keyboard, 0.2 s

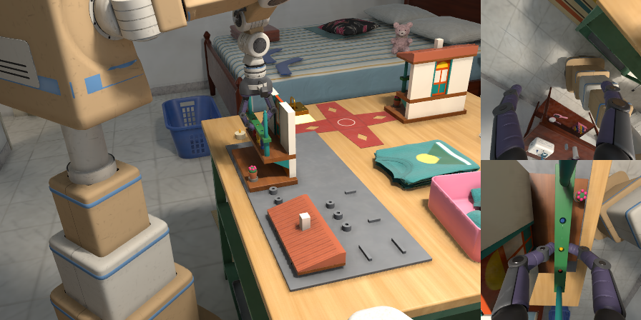R 14 525 1188, 0 100 0, -98 0 -22, 15, tips 0 -15 145, 0 17 146. L -471 348 1527, 0 100 0, 79 0 -61, 126, tips 0 75 146, 0 -74 147. Base. Camera 1457, -3 47 88, 100 7 0

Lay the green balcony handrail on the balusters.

R> r2 x15
